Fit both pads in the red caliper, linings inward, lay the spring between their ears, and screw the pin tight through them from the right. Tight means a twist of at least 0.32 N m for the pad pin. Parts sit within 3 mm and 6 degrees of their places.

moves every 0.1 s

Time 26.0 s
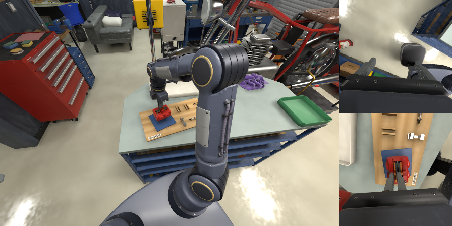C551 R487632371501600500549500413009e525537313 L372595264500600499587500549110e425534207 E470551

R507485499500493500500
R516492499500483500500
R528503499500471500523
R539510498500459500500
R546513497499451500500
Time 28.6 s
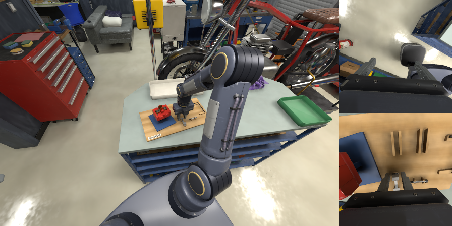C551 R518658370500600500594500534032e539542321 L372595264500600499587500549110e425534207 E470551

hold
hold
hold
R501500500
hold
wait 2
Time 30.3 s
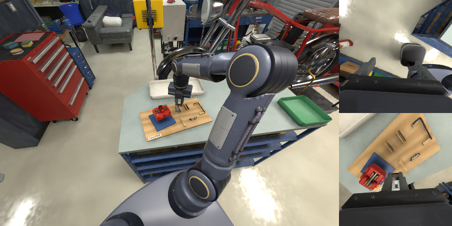C551 R510628371500600500594500466017e542535308 L372595264500600499587501549110e424534207 E470551

R460500502501549500500
R465500502501543500500
R476500501500531501500
R484500500500521501500
R493500500500510501500
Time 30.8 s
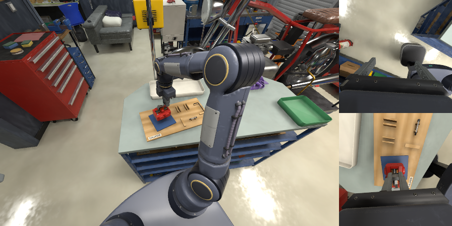C551 R495628372500600500551500414017e531536311 L372595264500600499587501549110e425534207 E470551

hold
R501500499500501500500
hold
hold
R501506499500499501500
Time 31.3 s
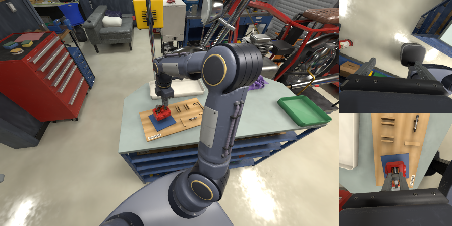C551 R494628372500600500548500413017e531536312 L372595264500600499587500549110e425534207 E470551

R500512499499499502500
R500514499
R500513499
R501510499
R501507499
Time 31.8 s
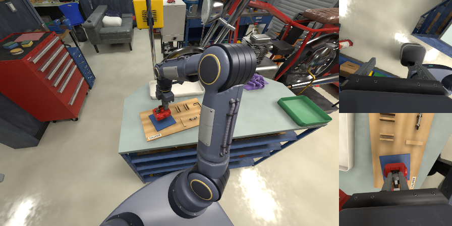C551 R494635372498600499549500413017e529538314 L372595264500600499587500549110e425534207 E470551

R501503500
hold
hold
R501500500500500500515
R501500499500500500511
hold
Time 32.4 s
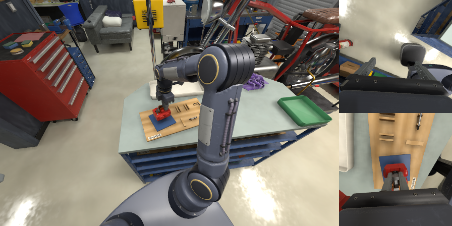C551 R494636372498600499549500413021e529538314 L372595264500600499587500549110e425534207 E470551

hold
hold
hold
R500493500
R500483500
R504479499
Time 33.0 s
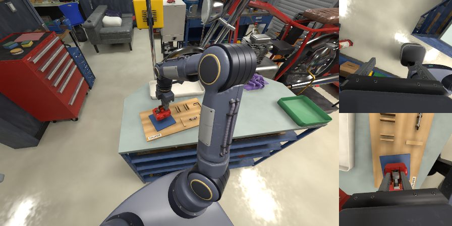C551 R494633372498600499549500413028e530537313 L372595264500600499587500549110e425534207 E470551

R510483499500501500500
R521493500500502500496
R534505500500503499500
R546513500500504499500
R552517500501505500500
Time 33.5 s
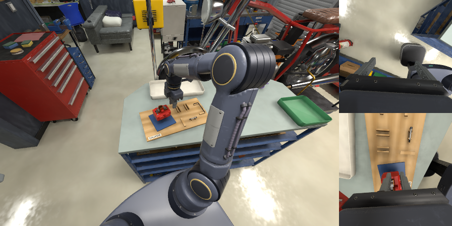C551 R507631373499600499545499411024e537536310 L372595264500600499587500549110e425534207 E470551

R554518500501506500500
R556518500500506499500
R554517500500505499500
R551516499501505499500
R541517499501504499500
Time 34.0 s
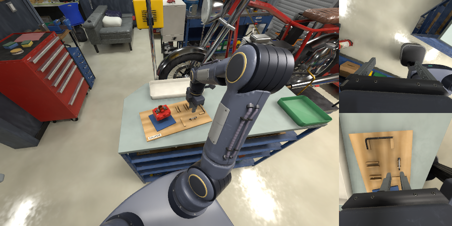C551 R535641373500600500536500407024e544537310 L372595264500600499587500549110e424534207 E470551

R529522499
R515524499500501500500
R506521500
R501513500
R500506499
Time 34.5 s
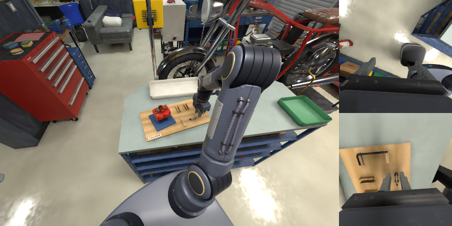C551 R543652373500600500534500406024e543539316 L372595264500600499587500549110e424534207 E470551

hold
hold
hold
hold
R500506499
R500513498
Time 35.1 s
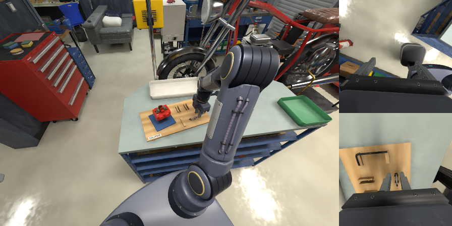C551 R543653373500600500534500406024e543540317 L372595264500600499587500549110e424534207 E470551

R500515498
R500512499
R500506499
hold
hold
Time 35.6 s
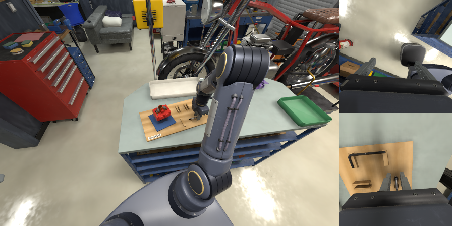C551 R543658373500600500534500406024e541541320 L372595264500600499587500549110e425534207 E470551

R501500499500500500476
hold
hold
R500499499
hold
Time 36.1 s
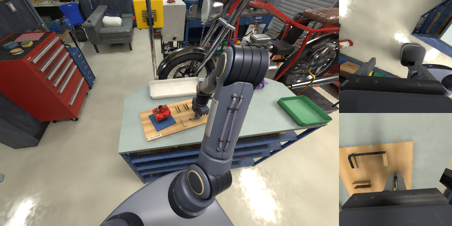C551 R543659372500600500534500406008e541542320 L372595264500600499587501549110e425534207 E470551

hold
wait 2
R501488499500497500500
R501476499500493500500
R500462499500485500500
R498452500500476500500
